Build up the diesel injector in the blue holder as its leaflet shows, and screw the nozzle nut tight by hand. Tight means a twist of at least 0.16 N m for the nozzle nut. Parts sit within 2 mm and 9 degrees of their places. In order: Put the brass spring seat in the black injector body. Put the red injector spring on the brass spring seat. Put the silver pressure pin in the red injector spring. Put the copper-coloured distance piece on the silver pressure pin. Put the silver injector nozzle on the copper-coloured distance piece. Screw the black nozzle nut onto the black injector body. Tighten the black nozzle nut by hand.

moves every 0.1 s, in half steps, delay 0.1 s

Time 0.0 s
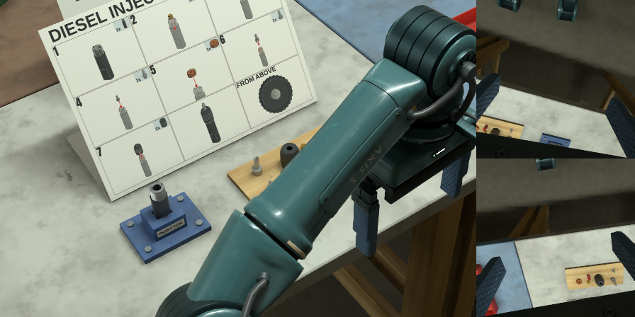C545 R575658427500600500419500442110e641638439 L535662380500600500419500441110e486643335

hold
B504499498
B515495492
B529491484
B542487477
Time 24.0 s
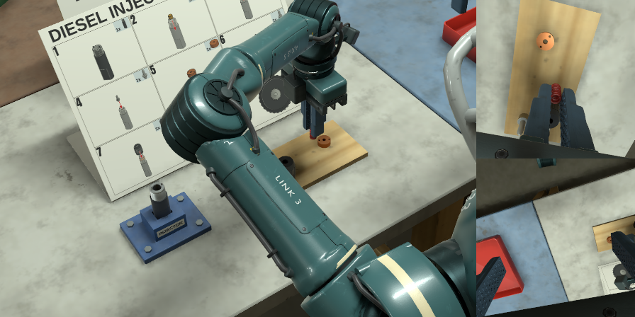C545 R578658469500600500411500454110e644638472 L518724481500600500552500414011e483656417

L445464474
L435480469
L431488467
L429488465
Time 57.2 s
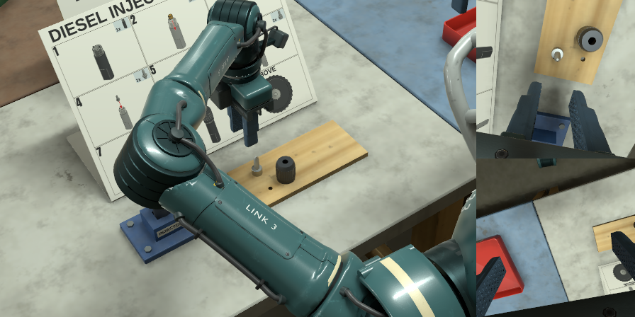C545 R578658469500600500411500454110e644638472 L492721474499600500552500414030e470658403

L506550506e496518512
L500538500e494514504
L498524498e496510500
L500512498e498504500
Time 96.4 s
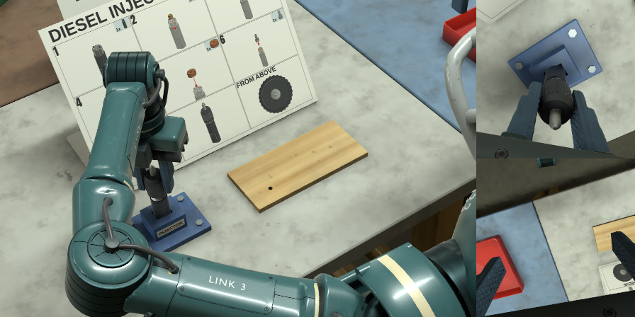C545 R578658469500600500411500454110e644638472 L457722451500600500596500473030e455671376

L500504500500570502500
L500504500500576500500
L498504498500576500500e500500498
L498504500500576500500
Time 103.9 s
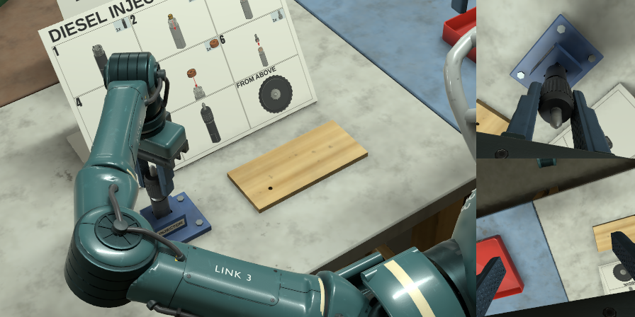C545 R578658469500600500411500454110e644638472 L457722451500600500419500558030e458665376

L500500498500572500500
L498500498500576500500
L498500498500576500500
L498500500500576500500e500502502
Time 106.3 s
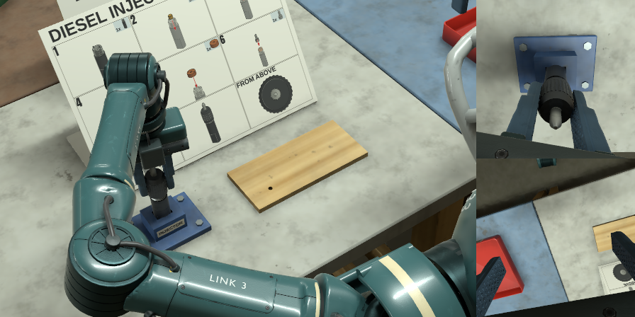C545 R578658469500600500411500454110e644638472 L457722451500600500597500524030e456670376

L500502500500572500500
L500502500500576500500
L500502500500576500500
L500502500500576500500e500500502
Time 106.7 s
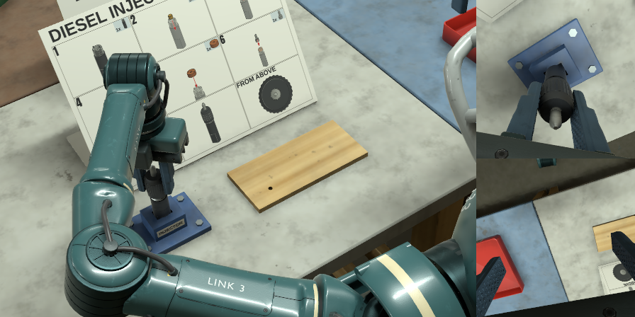C545 R578658469500600500411500454110e644638472 L457722451500600500596500470030e455672376

L500502502500576500500
L502502502500576500500
L502502500500576500500
L502502500500566500500
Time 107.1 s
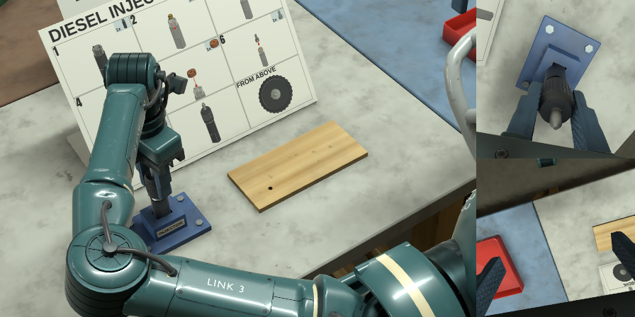C545 R578658469500600500411500454110e644638472 L457722451500600500563500423030e455672376

L502500500500554500500
L500500500500540500500
L500500500500526500500
L500500500500512500500
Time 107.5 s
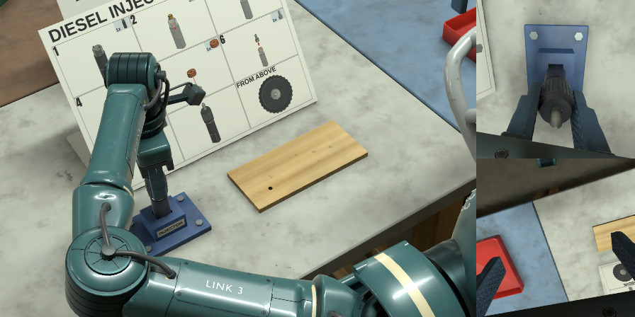C545 R578658469500600500411500454110e644638472 L457722451500600500531500405030e455674376

hold
hold
L500502500500510500500
L500502500500522500500e502494498
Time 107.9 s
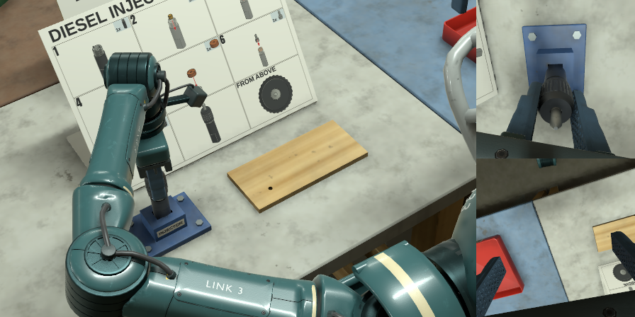C545 R578658469500600500411500454110e644638472 L457722451500600500527500404030e455674376

L500502500500532500500
L500502500500544500500
L500502500500558500500
L500502500500568500500
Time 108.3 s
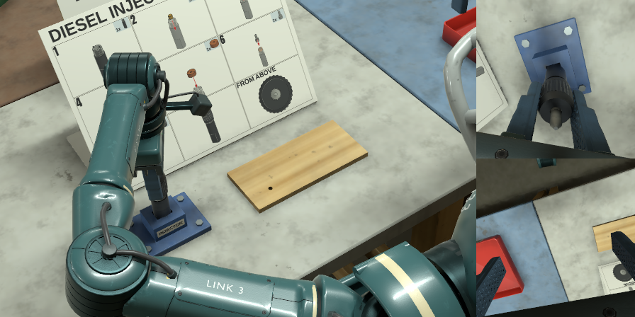C545 R578658469500600500411500454110e644638472 L457722451500600500497500400030e455674376

L500502500500572500500
L500502500500572500500
L500502500500572500500e500500498
L502502498500572500500
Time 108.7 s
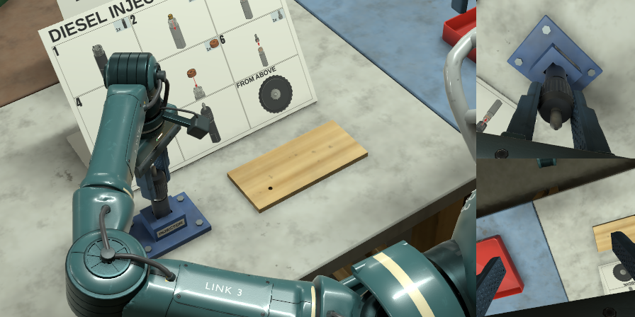C545 R578658469500600500411500454110e644638472 L457722451500600500446500416030e454675376

L502502500500574500500
L500502500500572500500
L500502500500562500500
L500502500500550500500
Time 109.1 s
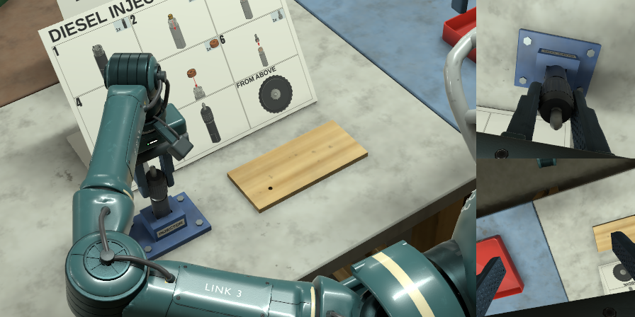C545 R578658469500600500411500454110e644638472 L457722451500600500410500457030e454676376

L500502500500538500500
L500502500500524500500
L500502500500512500500
hold
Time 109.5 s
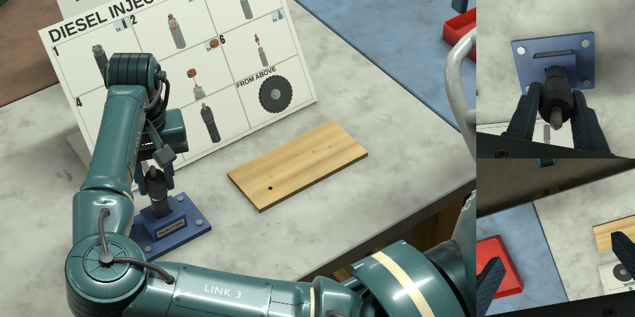C545 R578658469500600500411500454110e644638472 L457722451500600500402500481030e454677376

hold
L498500500500500498514
L498500498500498498511
L500500500500486500500e502490498
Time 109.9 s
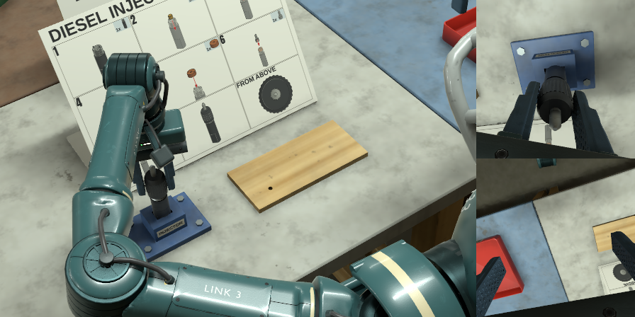C545 R578658469500600500411500454110e644638472 L457722451500600500402500482038e454677376

L502498500500472502500
L502498500500454500500
L500500500500438500500
L500500500500420500500
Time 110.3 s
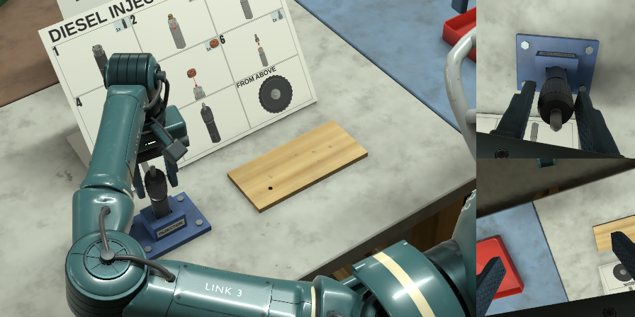C545 R578658469500600500411500454110e644638472 L457722451500600500410500456041e454675376

L500500500500404500500
L500500500500398500500e502492498
L498500500500398500500
L500500500500398500500
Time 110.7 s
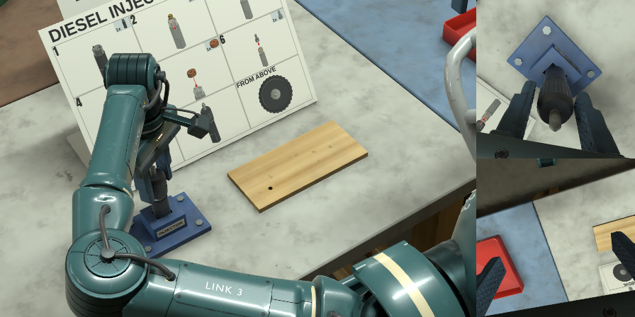C545 R578658469500600500411500454110e644638472 L457722451500600500462500407041e454675376

L500500500500398500500
L500498500500398500500e502490498
L500498500500398500500
L500500500500398500500
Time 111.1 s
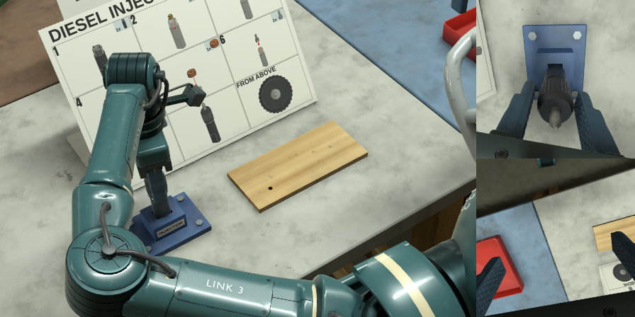C545 R578658469500600500411500454110e644638472 L457722451500600500539500408041e455673376

L500500500500398500500
L500500500500398500500e504488498
L500500500500398500500
L500500500500400502500
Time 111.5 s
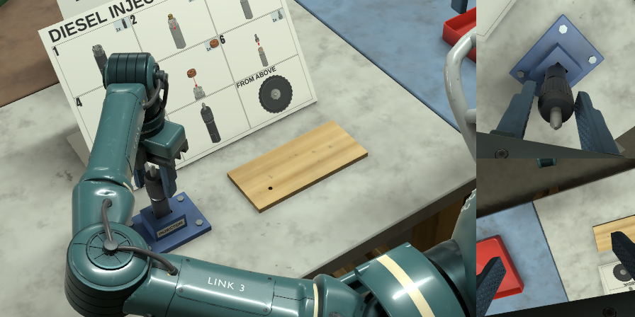C545 R578658469500600500411500454110e644638472 L457722451500600500593500462041e455672376

L500500500500398500500
L502500500500398500500
L500500500500398500500e504486500
L500500500500398500500
